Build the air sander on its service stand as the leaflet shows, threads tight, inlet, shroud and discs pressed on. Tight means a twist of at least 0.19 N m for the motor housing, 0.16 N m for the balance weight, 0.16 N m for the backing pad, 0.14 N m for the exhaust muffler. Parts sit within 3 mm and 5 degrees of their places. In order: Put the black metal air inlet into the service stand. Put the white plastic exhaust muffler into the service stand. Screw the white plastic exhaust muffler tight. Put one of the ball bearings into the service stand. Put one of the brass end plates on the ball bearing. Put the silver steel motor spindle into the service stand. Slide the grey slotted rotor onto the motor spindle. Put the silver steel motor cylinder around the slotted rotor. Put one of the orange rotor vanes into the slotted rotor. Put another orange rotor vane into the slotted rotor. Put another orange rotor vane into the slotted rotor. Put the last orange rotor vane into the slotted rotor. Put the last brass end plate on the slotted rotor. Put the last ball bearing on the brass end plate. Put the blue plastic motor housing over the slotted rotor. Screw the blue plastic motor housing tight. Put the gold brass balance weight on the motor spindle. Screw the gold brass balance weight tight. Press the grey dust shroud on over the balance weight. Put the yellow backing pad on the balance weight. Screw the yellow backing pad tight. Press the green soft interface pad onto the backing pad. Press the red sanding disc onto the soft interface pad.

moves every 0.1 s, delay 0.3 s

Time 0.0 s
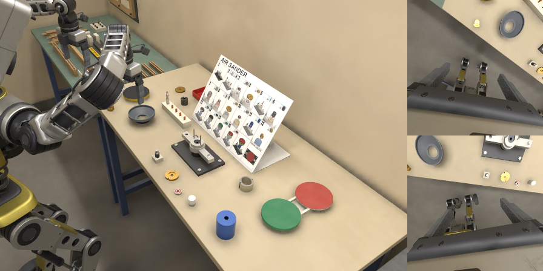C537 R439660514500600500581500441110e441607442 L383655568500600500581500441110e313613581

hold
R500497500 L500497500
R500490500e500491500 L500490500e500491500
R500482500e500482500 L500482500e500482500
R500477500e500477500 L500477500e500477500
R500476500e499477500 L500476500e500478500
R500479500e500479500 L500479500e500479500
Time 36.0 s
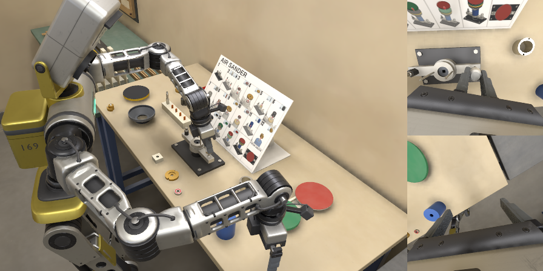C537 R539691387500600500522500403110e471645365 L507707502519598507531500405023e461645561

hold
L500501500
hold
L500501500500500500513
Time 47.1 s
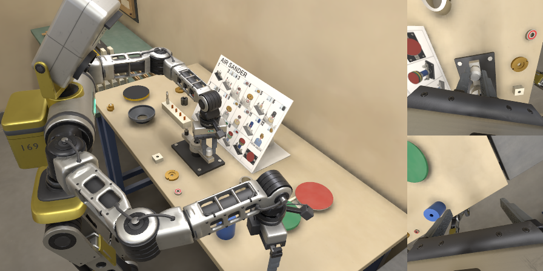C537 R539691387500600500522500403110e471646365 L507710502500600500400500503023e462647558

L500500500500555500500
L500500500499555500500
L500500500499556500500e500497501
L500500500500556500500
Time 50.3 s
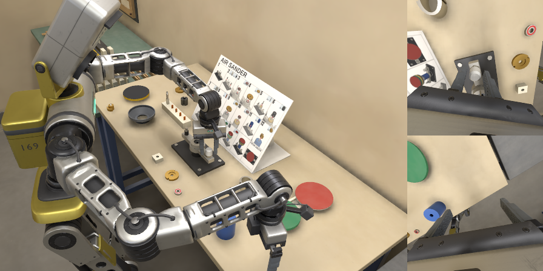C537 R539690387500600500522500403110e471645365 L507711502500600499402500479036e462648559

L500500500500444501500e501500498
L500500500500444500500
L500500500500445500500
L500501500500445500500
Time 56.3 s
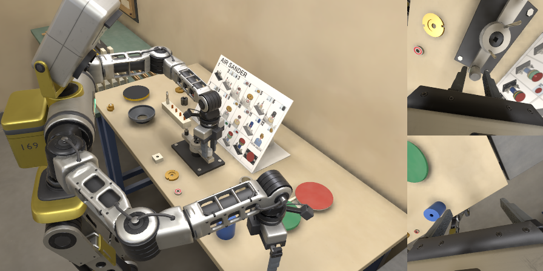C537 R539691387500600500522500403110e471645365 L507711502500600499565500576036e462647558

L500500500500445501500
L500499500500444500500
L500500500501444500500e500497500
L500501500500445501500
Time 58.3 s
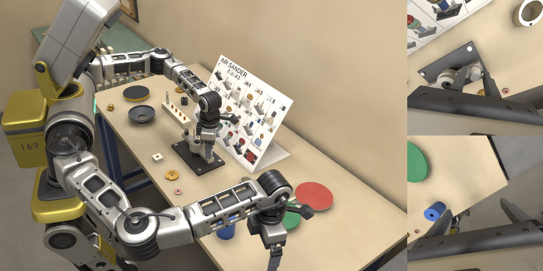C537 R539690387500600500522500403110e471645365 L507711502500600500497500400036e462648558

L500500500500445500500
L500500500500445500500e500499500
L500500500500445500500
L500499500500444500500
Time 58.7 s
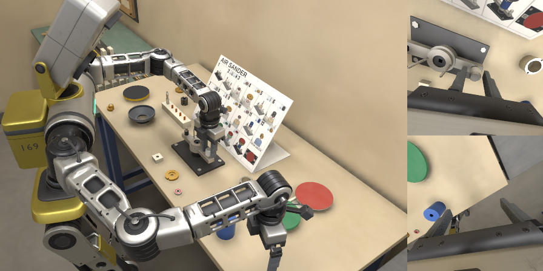C537 R539691387500600500522500403110e471646365 L507711502500600500572500430036e462649558

L500500500500448500500
L500500500500468500500
L500500500500488500500
hold
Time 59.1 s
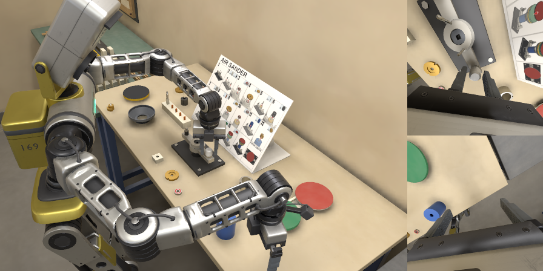C537 R539691387500600500522500403110e471646365 L507711502500600500599500515036e462650558

hold
L500500500500501500464
hold
hold
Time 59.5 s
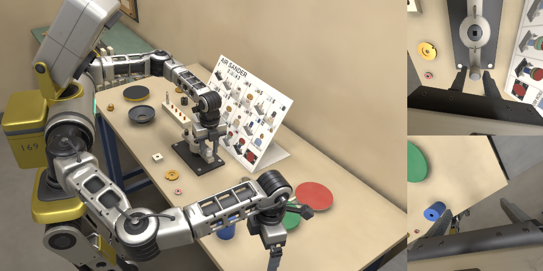C537 R539691387500600500522500403110e472646365 L507711502500600500594500534036e462650558

hold
L500500500500503500500
L500500500500522500500e500498500
L500500500500542500500
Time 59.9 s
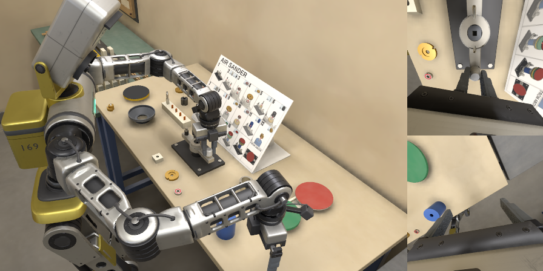C537 R539691387500600500522500403110e472646365 L507711502500600500594500534023e462650558

L500500500500551500500
L500500500500552500500e501497499
L500500500500552500500
L500500500500552500500
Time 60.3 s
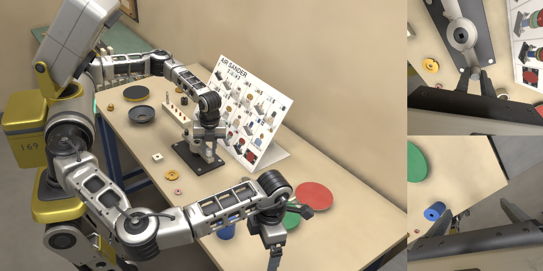C537 R539691387500600500522500403110e471645365 L507711502500600500599500483023e462650558

L500500500500553500500
L500500500500553500500e501497499
L500500500500553500500
L500501500500553500500
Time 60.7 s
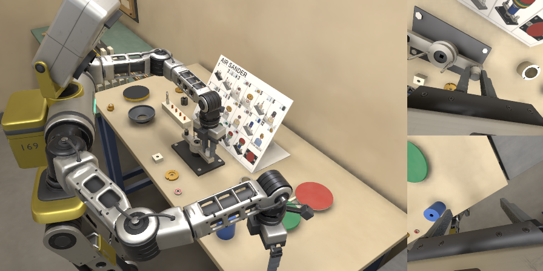C537 R539691387500600500522500403110e471645365 L507711502500600500566500425023e462649558

L500500500500553500500e500499500
L500500500500552500500
L500501500500552500500
L500501500500553500500e501498499
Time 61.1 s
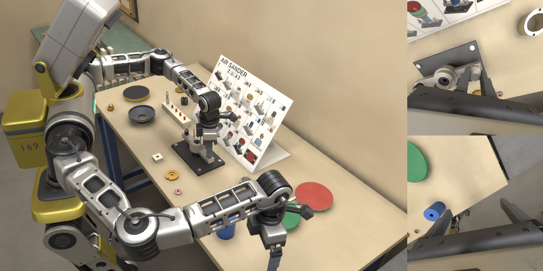C537 R539691387500600500522500403110e471645365 L507711502500600500494500400023e462649558

L500501500500553500500
L500501500500553500500
L500501500499553500500e501498499
L500501500499553500500
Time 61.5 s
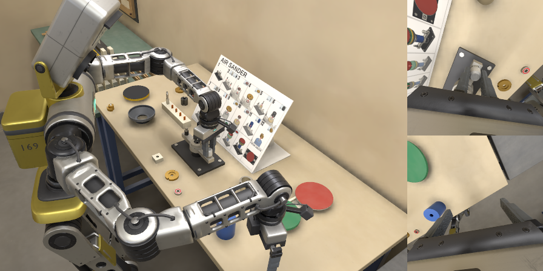C537 R539691387500600500522500403110e471646365 L507711502500600500419500441023e462648558

L500500500500554500500
L500500500500551500500
L500500500500533500500
hold
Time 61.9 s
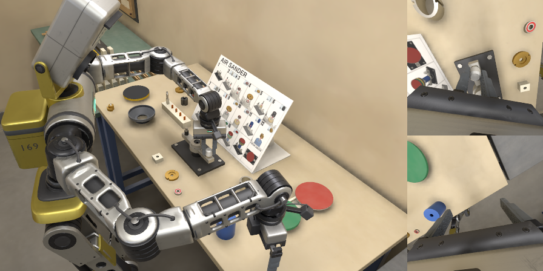C537 R539690387500600500522500403110e471645365 L507711502500600499401500514024e462648558

hold
hold
L500500500500502500513
hold
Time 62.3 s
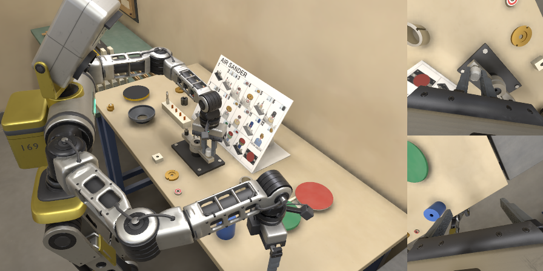C537 R539691387500600500522500403110e471646365 L507711502500600500409500541023e462648558

hold
hold
hold
hold
L500490500500500500510
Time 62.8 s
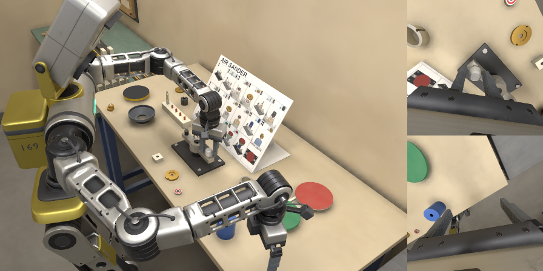C537 R539691387500600500522500403110e471645365 L507711502500600500409500542036e462648558

L500479500500499500500
L499477498500493500500e500486501
L496483495500486500500e501488499
L491490489500482500500
L487496483500481500500
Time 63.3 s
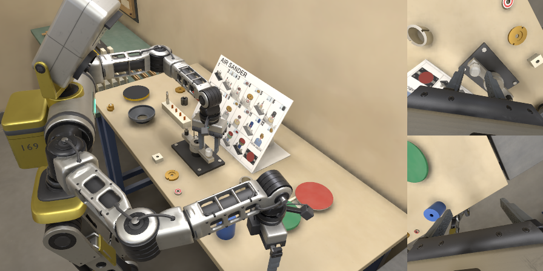C537 R539691387500600500522500403110e471645365 L507704502500600499408500538046e462644559

L482505476500481500500
L477511471500481500500
L473516467500481500500
L473519466500481500500
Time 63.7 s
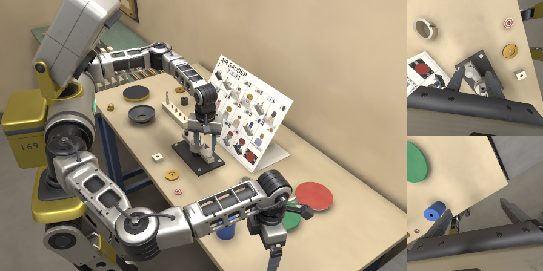C537 R539691387500600500522500403110e471645365 L503702497500600500401500515046e463643557

L474519467500480501500e507508478
L476518469500480500500
L478516472500482500500
L481515476500484500500
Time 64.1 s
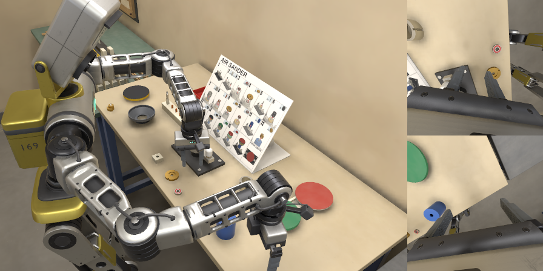C537 R539691387500600500522500403110e471645365 L490710481500600500401500483046e466647548

L486511482500488500500
L491507488500492500500
L495503495
hold
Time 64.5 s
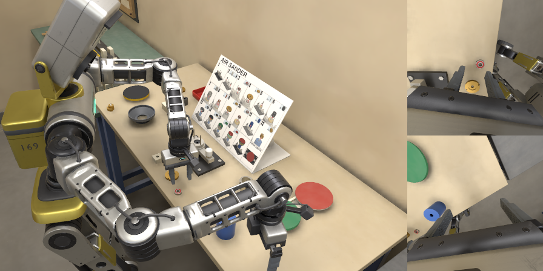C537 R539691387500600500522500403110e471645365 L482716470500600500408501460046e468651540

hold
hold
hold
hold
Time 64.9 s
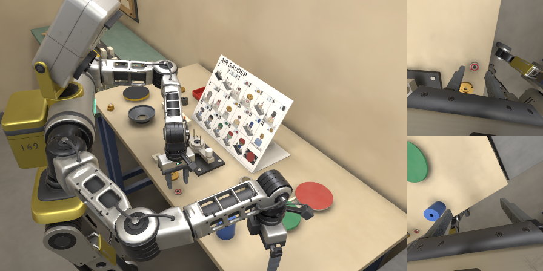C537 R539691387500600500522500403110e471645365 L481717469500600500410500457046e468652539

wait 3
L500502500500497500500
L500504500499494500500
L500506501499490500500
L500508501500487500500
L500510501500485500500
L500510501500484500500
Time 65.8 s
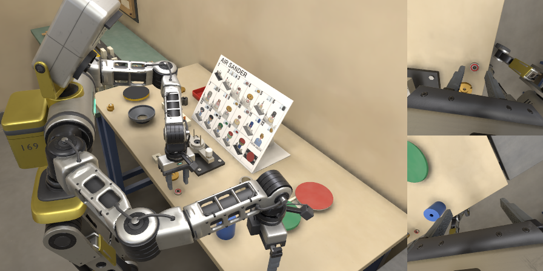C537 R539691387500600500522500403110e471645365 L481718469500600499412500452046e468652539

L500510502500484500500
L500510501500486500500
L500511501500491500500e499504501
L500512500500496500500e499504500
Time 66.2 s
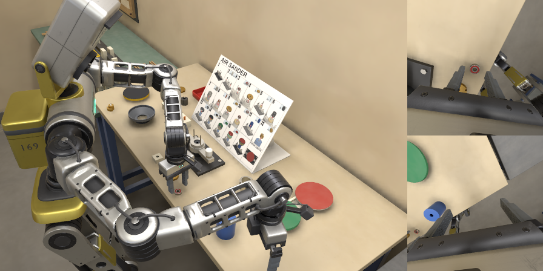C537 R539691387500600500522500403110e471645365 L481723470500600500427500431046e467656540

L500508500e499503501
L499503500e500501500
hold
L500500500
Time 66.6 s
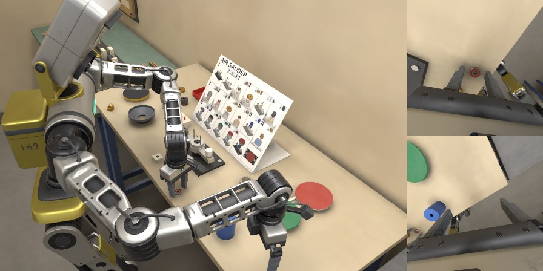C537 R539690387500600500522500403110e471645365 L481727470500600500434500425046e467658539

L500500500500500500460
L500500500500500500460
L500500500500500500460
L500500500500500500490
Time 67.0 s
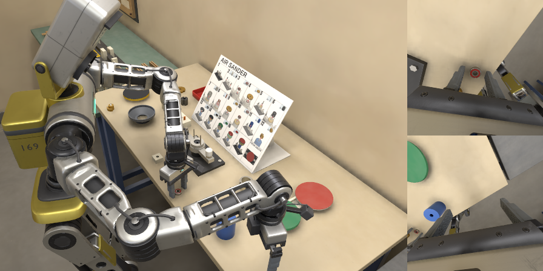C537 R539691387500600500522500403110e471646365 L481727470500600500433500425042e467658539

L500500500500500500490
L500500500500500500490
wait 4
L501489501
L501477504
L504467513
L508462523
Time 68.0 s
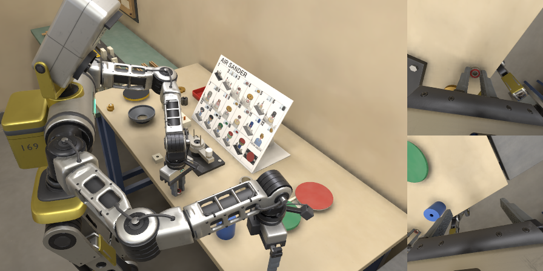C537 R539691387500600500522500403110e472646365 L481727470500600500433500425024e467657540

L511463534
L513467541
L514472545e487482536
L515475547e485483536
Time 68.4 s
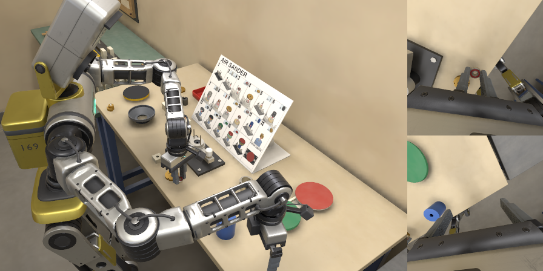C537 R539691387500600500522500403110e471646365 L483714475501600500433500425024e467651546

L516477548e482486534
L515479548e482489530
L515484546e481492528
L514490542
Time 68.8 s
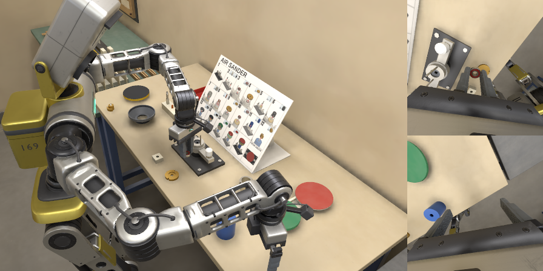C537 R539690387500600500522500403110e471645365 L489702494500600499433500425024e461644561

L510502530
L506509517
L502509507
hold
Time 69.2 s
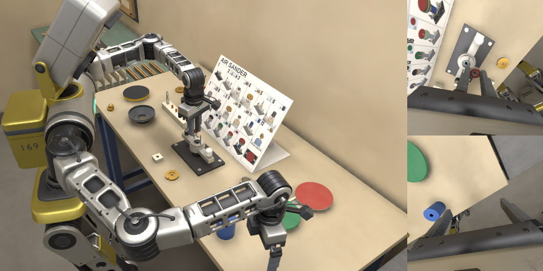C537 R539691387500600500522500403110e471646365 L495695516500600499433500425024e452641575

hold
hold
hold
hold
